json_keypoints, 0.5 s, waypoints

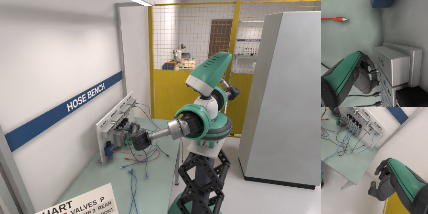R 283 -482 380, 0 0 -100, 90 43 0, 10, tips 18 29 106, 17 65 108, 7 44 74, -10 41 66, -21 39 59. L 607 113 52, 77 -45 -45, 23 -47 85, 0, tips 15 -36 105, 18 -57 108, 7 -45 63, -10 -43 56, -22 -42 51. Base. Camera -275 1049 886, 46 -79 -40, -87 -50 -1
{"right": {"points": [283.0, -482.7, 500.3, 269.4, -488.7, 380.3, 296.8, -475.8, 380.4], "thumb": [17.5, 29.3, 106.5], "index": [17.5, 65.2, 107.6], "middle": [6.6, 43.8, 73.9], "ring": [-10.1, 40.6, 66.2], "little": [-21.0, 39.3, 59.2]}, "left": {"points": [514.9, 167.3, 106.4, 609.7, 108.6, 61.0, 605.1, 118.1, 43.6], "thumb": [15.4, -35.6, 105.4], "index": [18.4, -56.8, 107.9], "middle": [6.7, -45.2, 63.0], "ring": [-9.9, -42.7, 56.2], "little": [-21.8, -41.7, 51.3]}, "base": [0.0, 0.0, 0.000]}

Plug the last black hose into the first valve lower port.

{"right": {"points": [286.0, -481.8, 500.0, 272.3, -488.0, 380.0, 299.5, -475.1, 380.0], "thumb": [15.9, 28.1, 106.2], "index": [17.4, 65.0, 107.5], "middle": [6.6, 43.9, 73.5], "ring": [-10.1, 40.6, 66.4], "little": [-21.4, 39.3, 58.4]}, "left": {"points": [517.8, 170.9, 107.8, 612.5, 113.2, 60.9, 607.6, 122.6, 43.8], "thumb": [20.5, -54.7, 94.5], "index": [22.4, -38.8, 94.9], "middle": [6.7, -44.4, 62.7], "ring": [-10.1, -42.6, 56.0], "little": [-21.1, -40.9, 51.9]}, "base": [0.1, -0.1, 0.000]}
